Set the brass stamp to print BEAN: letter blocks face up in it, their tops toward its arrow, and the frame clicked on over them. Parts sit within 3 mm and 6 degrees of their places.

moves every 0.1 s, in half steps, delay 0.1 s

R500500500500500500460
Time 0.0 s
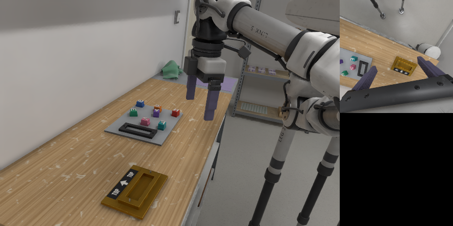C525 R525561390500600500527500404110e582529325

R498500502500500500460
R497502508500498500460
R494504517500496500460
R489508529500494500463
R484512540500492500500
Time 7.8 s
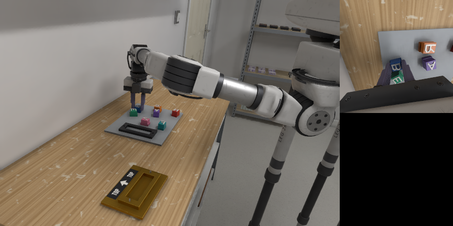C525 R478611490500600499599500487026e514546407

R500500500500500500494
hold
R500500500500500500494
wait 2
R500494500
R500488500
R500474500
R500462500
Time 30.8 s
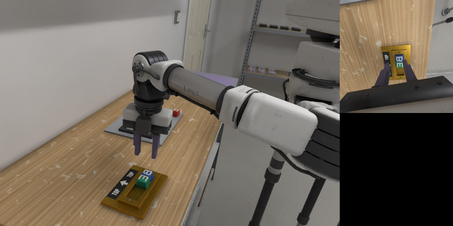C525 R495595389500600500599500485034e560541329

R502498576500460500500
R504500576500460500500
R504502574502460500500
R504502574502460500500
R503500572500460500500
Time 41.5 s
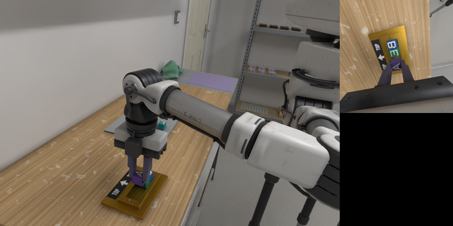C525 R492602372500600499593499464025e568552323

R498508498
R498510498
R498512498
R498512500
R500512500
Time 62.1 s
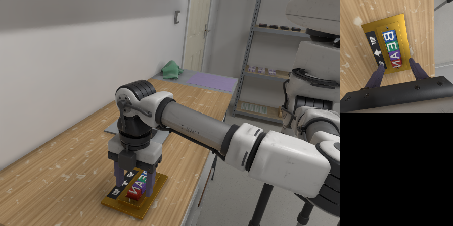C525 R490604366501600500593499464067e568553323

R499446526500482500500
R497462547500470500500
R496480561500464500500
R495494571500460500500
R494500573500458500500
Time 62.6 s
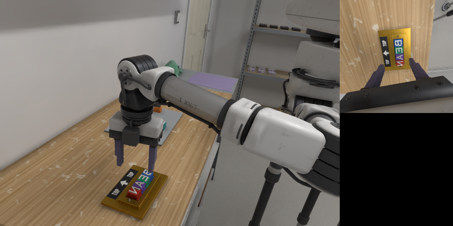C525 R489595376501600500599499484067e563546327

R493502571500458500500
R493500569500460500500
R493498567500460502500
R495498569502460502500
R495498569502458500500
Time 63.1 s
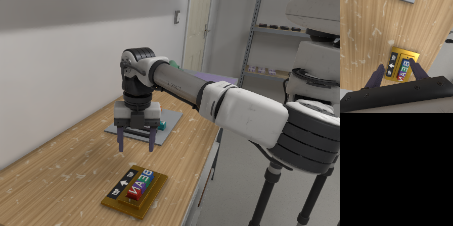C525 R487595394500600500598500520067e553542333

R495500571500458500500
R493502569500458500500
R493502569500460500500
R493498567500460500500
R495496569500460500500
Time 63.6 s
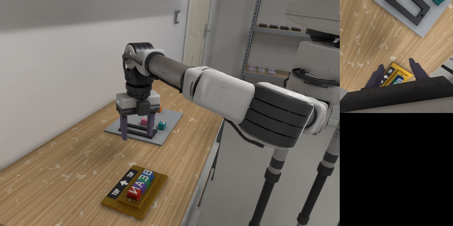C525 R486595409500600500587500550067e545539341

R495498569500458500500
R493498571502458500500
R493500571502460502500
R493500569500460502500
R493500567500460500500e465500548
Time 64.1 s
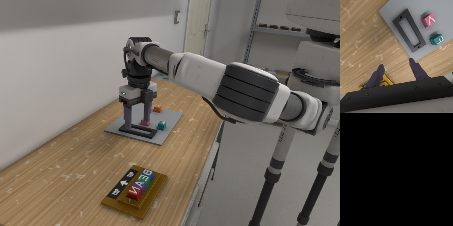C525 R484594429500600500561500579067e534534355

R493500569500460500500e459522547
R495504569500462500500e461524546
R497510565500466500500
R497524549500478500500
R497536530
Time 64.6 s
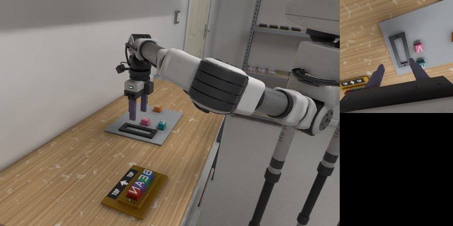C525 R483596445500600500533500595067e526537366

R499538514
R501532506
R502522502
R502516498
hold
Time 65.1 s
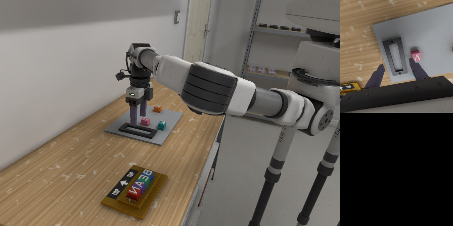C525 R483603448500600500531500595067e524540367

R500502500
hold
hold
hold
R500502500
R500506500
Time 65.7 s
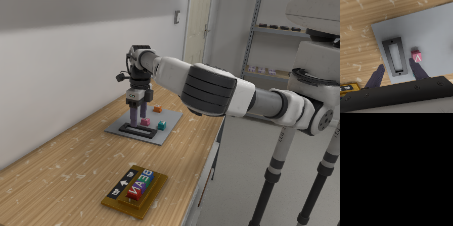C525 R483604448500600500531500595067e524540367

R500510500
R500514498
R500520498
R500526500
R500528500
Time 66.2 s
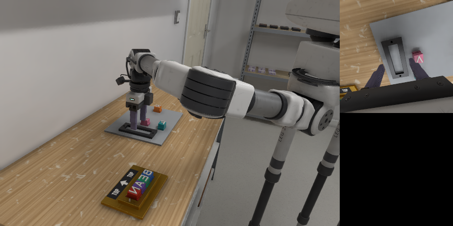C525 R483607448500600500531500595067e524542367

R498526500
R498522498
R498518500
R500512500
hold
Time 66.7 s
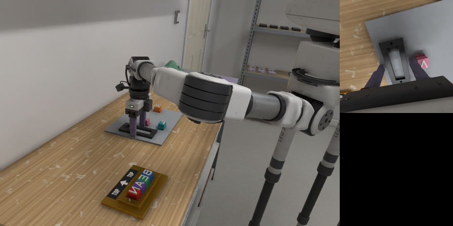C525 R483613448500600500531500595067e523545367

R502502500
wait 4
R500500500500500500460
R500500500500500500460
R500500500500500500460
hold
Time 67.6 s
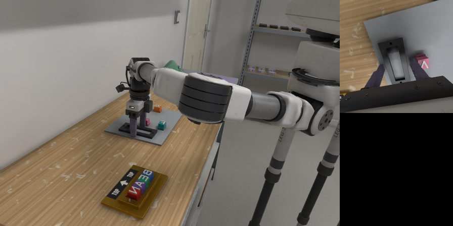C525 R483614448500600500531500595067e523545367

R500500500500500500460
R500500500500500500490
R500500500500500500490
R500500500500500500490
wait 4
R500496500
R500492500
R500484500
R500478498
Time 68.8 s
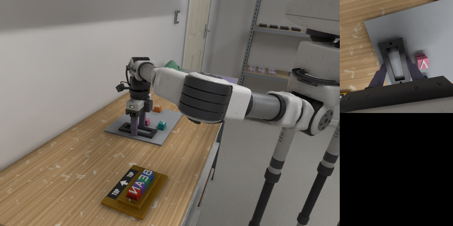C525 R483613448500600500531500595055e523544367

R500468498
R500460498
R500450500
R498442498500502500500
R499442492500514500500
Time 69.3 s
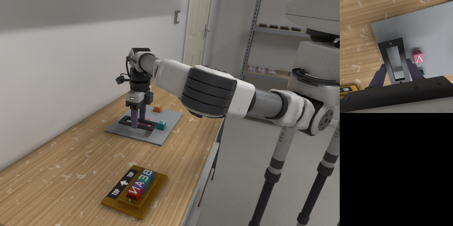C525 R483603447500600500531500595055e525539367

R502446482500526500500
R504458465500534500500
R507472451500536500500
R508486445500538500500
R508494441500538500500
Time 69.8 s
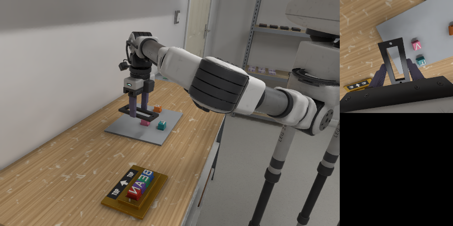C525 R484592440500600500553500585055e530537360

R510498441500538500500
R510500441500536500500
R510500443498536500500
R508500441498536498500
R508500441500536498500
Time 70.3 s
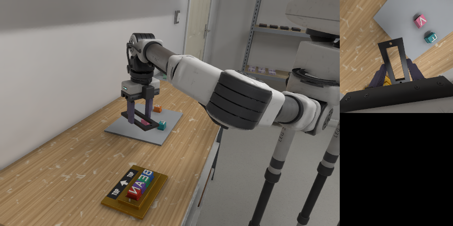C525 R486592425499600500578500563055e537539348

R506498441500536500500
R508500441500536500500
R510500441498538500500
R510500439500538500500
R510500439500536500500
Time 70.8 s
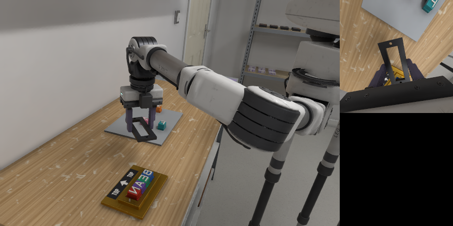C525 R488592412500600500592500538055e544542341

R510502439500536498500
R508502441498536500500
R508500441500536500500
R508498441500536500500
R508498441500536500500e534522474
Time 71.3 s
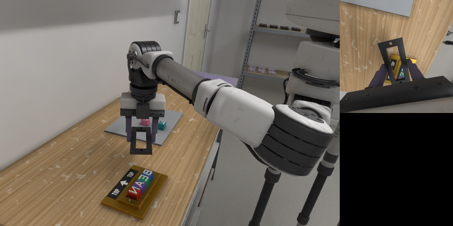C525 R491592395500600500600500504055e555547331

R508498441498538500500e534518476
R508500441498538500500e540500478
R510502441498536500500e544480481
R510512445500530500500e542490482
R509522453500524500500
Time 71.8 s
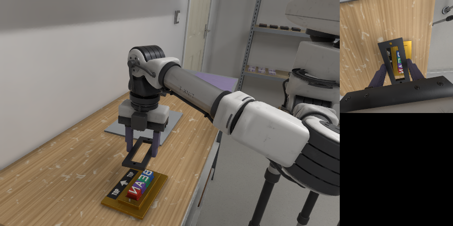C525 R493592381499600500596500473055e565547325

R505534467500514498500
R500540484
R499538494
R500530498
R498518500500500502500
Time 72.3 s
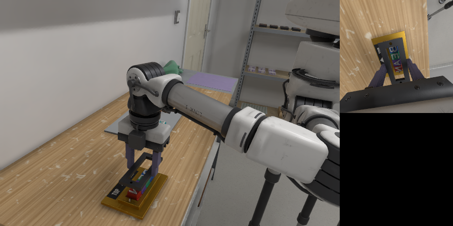C525 R494601375500600500593499465055e567552323

R500510502
R500504500
hold
hold
hold
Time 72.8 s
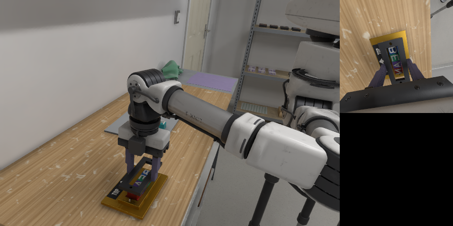C525 R493602375500600500593500464055e568553323

hold
R500500500
R498502500
R498504500
R498506500
R498508500
R498510500
R498510500
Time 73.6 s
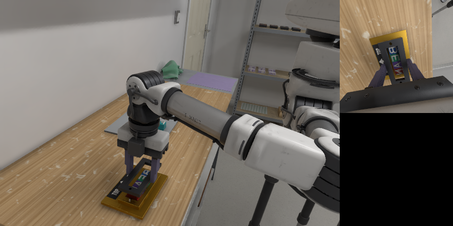C525 R493604375500600500593500464055e567554323

R500510500
R500508500
R502508500
hold
hold
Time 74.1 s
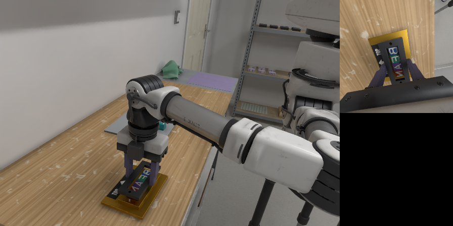C525 R493606375500600500593500464055e567555323

R500500498
hold
hold
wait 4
R500502502
R500504502
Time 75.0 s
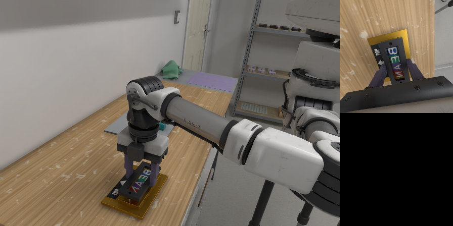C525 R493606374500600500593500464055e567555323

R500506500
R500506500
R500508500
R500508500
hold
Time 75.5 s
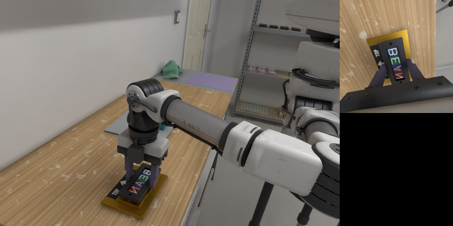C525 R493608375500600500593500464055e567556323

R500502500
R500502500
hold
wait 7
R500502500
hold
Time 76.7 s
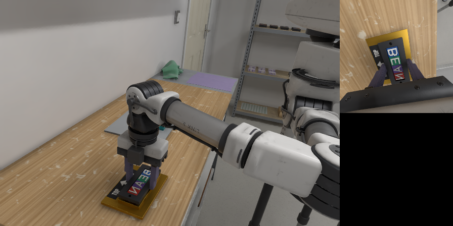C525 R493609375500600500593500464055e567556323

R500504500
R500504500
R500506500
R500506500
R500506500
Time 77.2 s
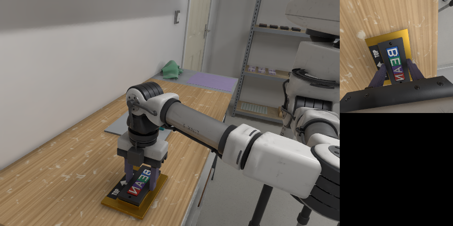C525 R493610375500600500593500464055e567557323

R500506502
R500508502
R498508502
R498510502
R498512502
hold
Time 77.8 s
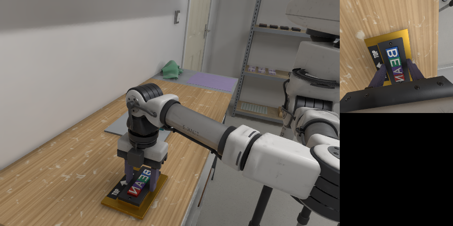C525 R493610375500600500593500464055e567557323

R500514500
hold
R500516500
hold
hold
hold
hold
hold
hold
hold
R498520500
hold
R500522500
R500524500
R500526500
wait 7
R498524500
R498522500
R498518500
R498514500
R498510500
R500506500
R500502500
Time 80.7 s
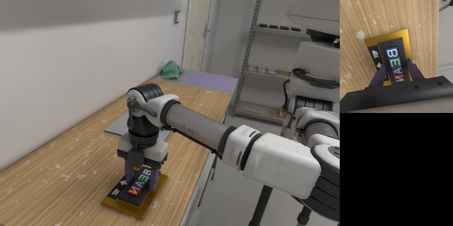C525 R493610375500600500593500464055e567557323

R500498500
R500496500
hold
R500494502
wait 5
R500494500500500500540
R500494500500500500540
R500494502500500500540
R500498500500500500540
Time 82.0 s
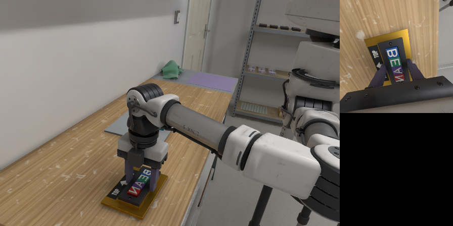C525 R493610375499600500593500464060e567556323

R500504500500500498535
hold
hold
R500500500
hold
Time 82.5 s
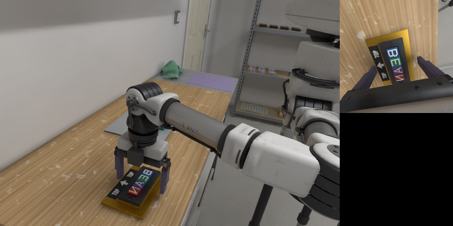C525 R493610375500600499593500464110e567556323

hold
R500496500
R500490498
R500480498
R500472498
R500460500
R500450502
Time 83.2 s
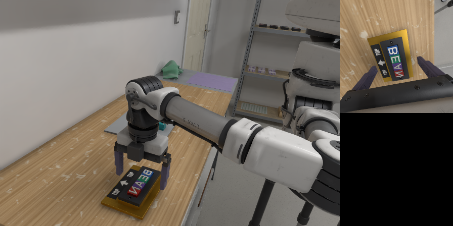C525 R493604374500600499593500465110e567553323

R500440500
R500432500
R500426498
R500428500
R500434500
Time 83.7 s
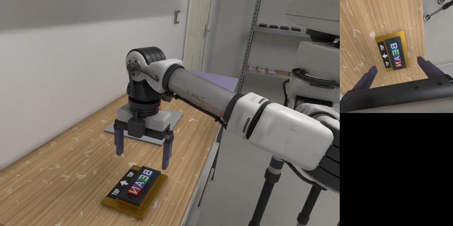C525 R493587374500600499593500464110e567545325

R500444500e503460510
R500454500e509452511
R500464502e509458509
R500476502
R498486500
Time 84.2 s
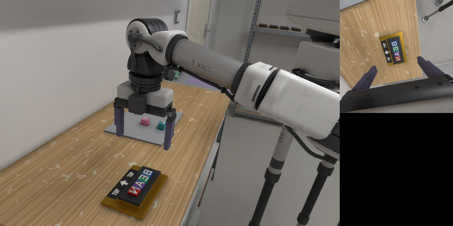C525 R493576375500600499593500464110e568536327

hold
hold
hold
hold
hold
